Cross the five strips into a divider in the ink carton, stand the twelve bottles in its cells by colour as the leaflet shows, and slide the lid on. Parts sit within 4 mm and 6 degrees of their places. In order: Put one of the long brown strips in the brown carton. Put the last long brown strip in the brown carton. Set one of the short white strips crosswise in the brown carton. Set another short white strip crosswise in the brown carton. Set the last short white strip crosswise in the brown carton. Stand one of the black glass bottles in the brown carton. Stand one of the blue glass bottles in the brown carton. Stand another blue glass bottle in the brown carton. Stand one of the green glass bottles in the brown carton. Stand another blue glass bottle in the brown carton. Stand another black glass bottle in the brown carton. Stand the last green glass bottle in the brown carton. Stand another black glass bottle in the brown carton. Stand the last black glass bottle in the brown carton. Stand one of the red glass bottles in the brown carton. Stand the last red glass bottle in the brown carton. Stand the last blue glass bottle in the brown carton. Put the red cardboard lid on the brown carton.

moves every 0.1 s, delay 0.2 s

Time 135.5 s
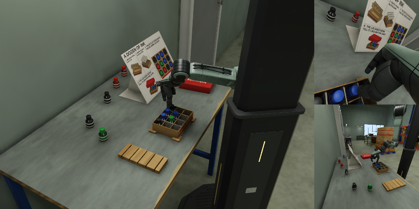C534 R508683526500600499469501595022t519528649i520585650m508553585r486548578e609636506

R455500474500493500500m500500502
R455500474500493500500i500499500m500500502
R454500474499492500500
R454501474499492501500
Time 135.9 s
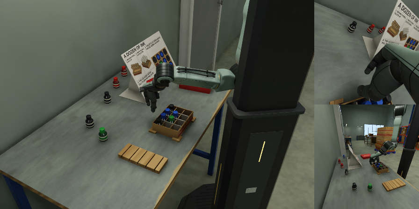C534 R488683515501600500460500592021t519528649i520584650m508553588r486548579e590637504

R455501474499493501500
R455500475499493501500
R455500475500493501500
R455501474500493501500
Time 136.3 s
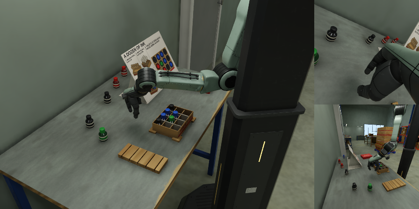C534 R467683504501600500450501586020t519528649i520583650m508552589r486548579e572634500

R455501474499493501500
R458501476499494501500
R463502479500495501500
R472504484500497501500
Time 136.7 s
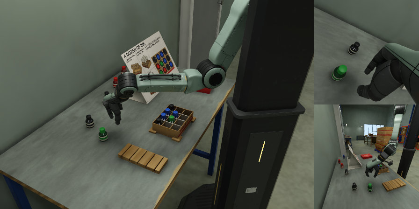C534 R447683492501600500441501581020t519528649i520583650m508552589r486548579e553628494

R481505490
R491504495
hold
hold
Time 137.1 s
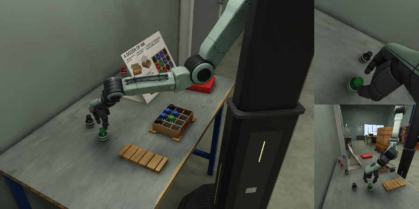C534 R436685486501600500438500579020t519528649i520583650m508552589r486548579e541621489

hold
hold
hold
R500506501500499500500
R500512501
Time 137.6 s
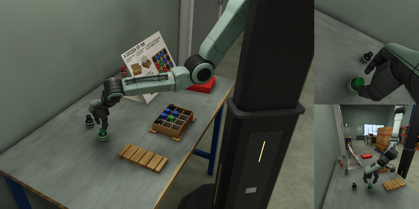C534 R436685486500600500438500579020t519528649i520583650m508552589r486548579e540620489

R500513501
R500511501
R500507500
hold
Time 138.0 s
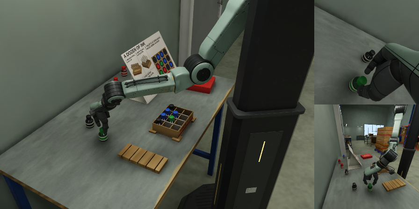C534 R436690486501600500437500578020t519528649i520583650m508552589r486548579e540620489

hold
hold
Rt500502500i500498500
R500501500t500505500i500494500
Rt500505500i501494500
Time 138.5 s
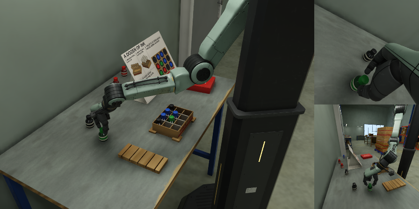C534 R436691486500600500437500578020t519528649i520583650m508552589r486548579e540620489

Rt500505500i501494500
Rt500505500i501494500
Rt500504500i500495500
Rt500499500i500494500
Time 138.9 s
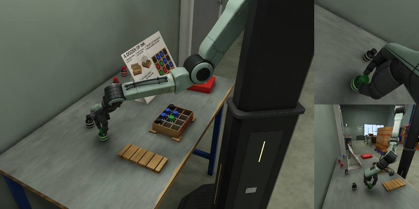C534 R436692486500600500437500578011t519534649i521577650m508553589r486548579e540620489

Rt501505498i501494498
Rt501512496i502489496m500500496r500500497
Rt501518495i502487495r500500496
hold
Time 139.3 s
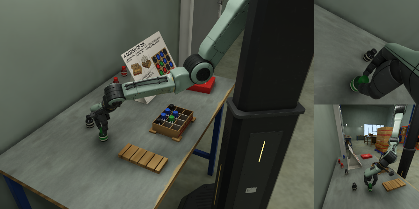C534 R436692486500600500437500578009t520534649i521573650m508553589r486548579e540620489

R500497500i502486496m500500496r500500497
R501487500t502515496r500500497
R503476501500498500500m500500496r500500497
R508470501500494500500m500500496r500501497
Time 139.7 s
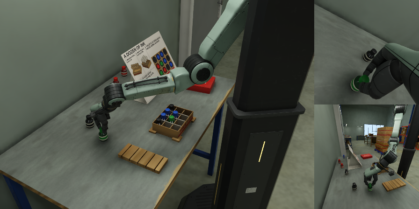C534 R436691486500600500437500578008t519537648i521574650m508553584r486549575e540620489

R514469501500491500500r500501497
R521472502500488500500m500500496r500501497
R529479503500486500500
R535486503500484499500m500501497r500501498
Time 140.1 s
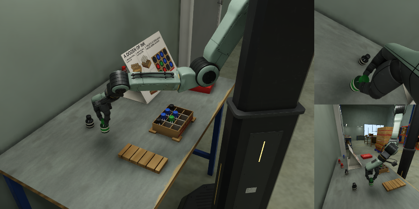C534 R440677486499600500430500571008t519537648i521574650m508553579r486550571e546624491

R540493503500483499500
R544499503500482499500
R546501504500481499500r500501499
R545501504499481500500
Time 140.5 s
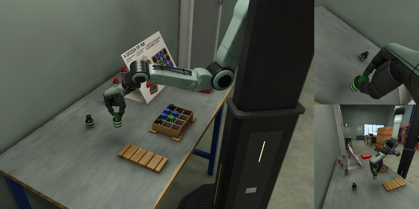C534 R456672487500600500414500551008t519537648i521574650m508554576r486551568e563632497

R545502503499482500500
R545502503500482499500
R544502503500481499500
R544502503500482499500
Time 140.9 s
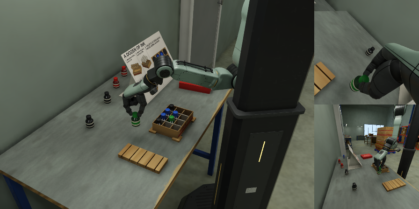C534 R477673489499600500403500525008t519537648i521574650m508554576r486551568e586637503

R545501503499482500500
R545501504499482500500
R545502504500482499500
R543503503500483499500
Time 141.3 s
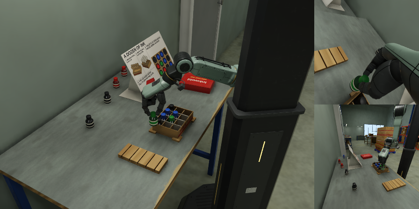C534 R496673490499600500400499496008t519537648i521574650m508554576r486551568e607636507

R539504502500487499500
R533505502500492499500
R522507502
R511508501499499499500
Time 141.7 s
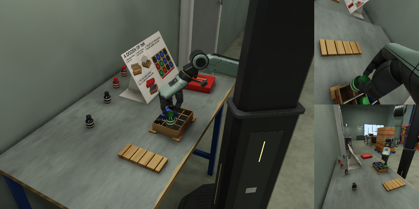C534 R515674491499600500404500474008t519537648i521574650m508554576r486551568e626631506

R504505500
hold
hold
hold
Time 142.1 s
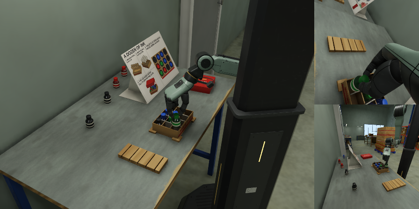C534 R520677491500600499404500472008t519537648i521574650m508554576r486551568e633629504

R500504500500500502500
R500508499501500503500
R501509499
R501510499
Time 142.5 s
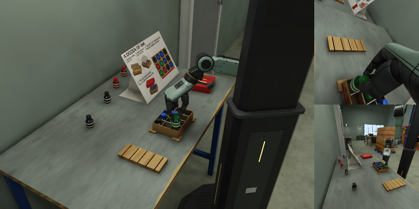C534 R519678491499600500404499472008t519537648i521574650m508554576r486551568e633629504

R500512500
R500513500
R500514500
R500515500
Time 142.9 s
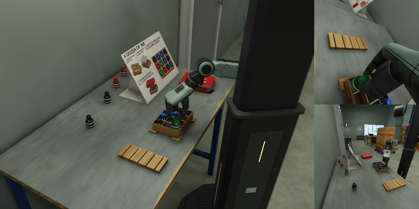C534 R519683491498600500404498472008t519537648i521574650m508554576r486551568e634628505

R500514500
R500512500
R500507500
hold
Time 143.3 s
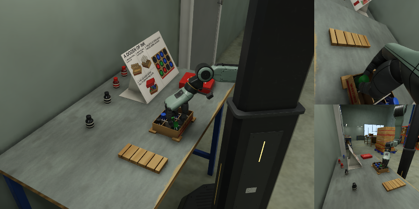C534 R519689491498600500404498472008t519537648i521574650m508554576r486551568e634628505

hold
R500501500t502511497i502489496
Rt501504499i501496499
Rt500499500i500501500
hold
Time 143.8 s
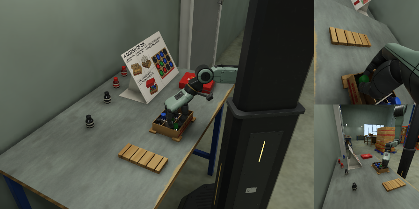C534 R519691491498600500404498472008t519536648i521574650m508554576r486551568e634628505

Rt500499500i500501500
Ri500501500
Rt500497500i499503500
R500499500t500493500i498509500m500499503r500499503
R499491500t500491500i498510499m500498505r500498507
R495483501t501491500i499509499m500499509r500497508
R483482503500501500500t501497501i500502500r500498508
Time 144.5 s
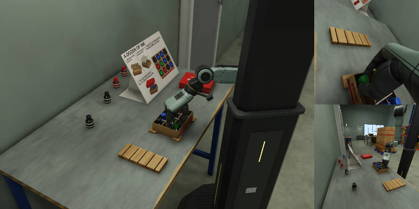C534 R519691491498600500404498472014t519533648i520578650m508554577r486551568e634628505

R470485505500502500500t500502500i500499500m500500507
R458490507500504500500t500504500i500497500r500500503
R451495509500506499500i500498500
R447498510500506499500m499500502r500500501
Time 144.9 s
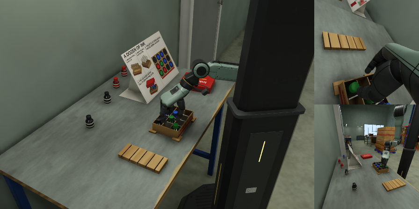C534 R512683492497600500404497473024t520526649i520585650m508552586r487548578e627631504

R447499510500506500500
R448500509500507500500
R448500509500507501500
R448500509500506501500
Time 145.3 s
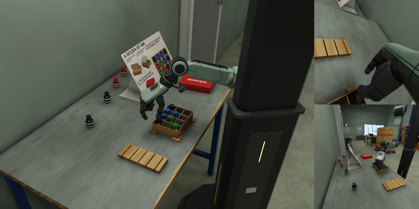C534 R489682497499600500402499482020t520529648i520584650m508552589r486548579e604636504

R448500510501507500500
R448500510501507500500
R448500509500506501500
R448500509500506501500
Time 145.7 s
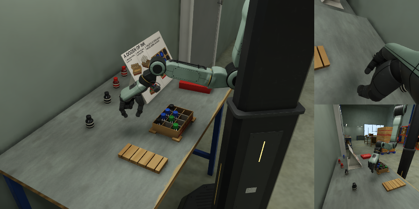C534 R466683501500600500400500493020t520529648i520584650m508552589r486548579e581636505

R448500510500507501500
R448501510500507501500
R449501510501506501500
R452502509501505501500
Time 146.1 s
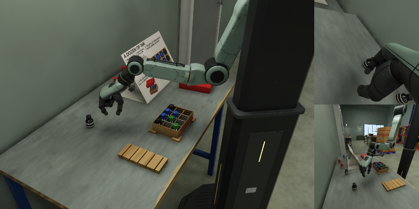C534 R443683505500600499400500502020t520529648i520584650m508552589r486548579e559631506

R457503507500504501500
R467504505500503501500
R478505504
R490504502
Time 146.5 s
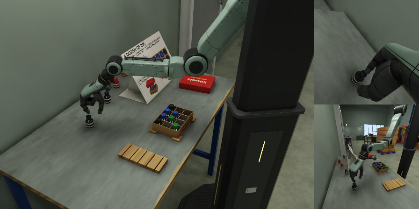C534 R421684510501600499401501510020t520529648i520584650m508552589r486548579e537620507

hold
hold
hold
R500506500
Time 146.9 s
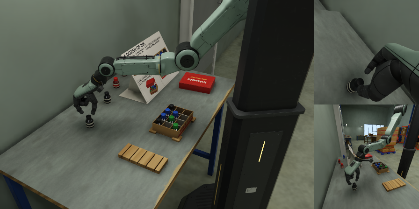C534 R415685511501600500401501512020t520529648i520584650m508552589r486548579e530615508

R500512500
R501514500
R501512500
R501507500
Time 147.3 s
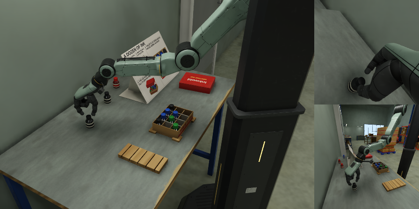C534 R415688511500600500401500512020t520529648i520584650m508552589r486548579e530615508

hold
R500500500
hold
Ri500499500
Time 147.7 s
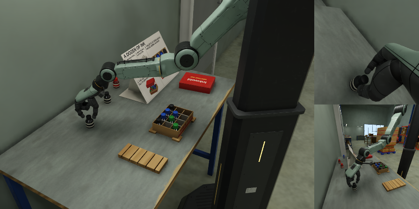C534 R415691511500600500401500512020t520529648i520584650m508552589r486548579e529614508

Rt500504500i501496500
R500501500i500496500
Rt500504500i500495500
Rt500504500i500496500
Ri500495500
Rt499503500i500495500
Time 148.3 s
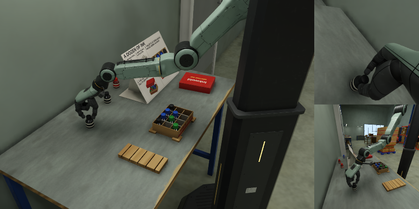C534 R415692511500600500401500512014t520533648i520580650m508552589r486548579e529614508

Rt499504500i500495500
Rt499499500i500497500
Rt501505499i501495499m500501499r500500499
Rt502511497i502490497m500500497r500500497
